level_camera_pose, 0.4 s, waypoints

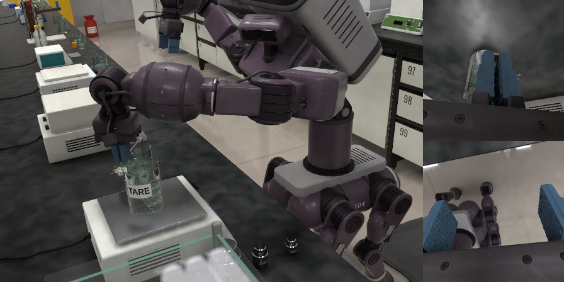R -183 348 1617, -17 98 -8, -42 0 91, 94. L -239 445 925, 0 100 7, -99 -1 12, 5. Camera 574, -3 42 91, 100 7 0
R454587654483598492458500591094 L440611481500600507401499512005

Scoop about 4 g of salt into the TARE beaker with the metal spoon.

L440612481501599514401499512000
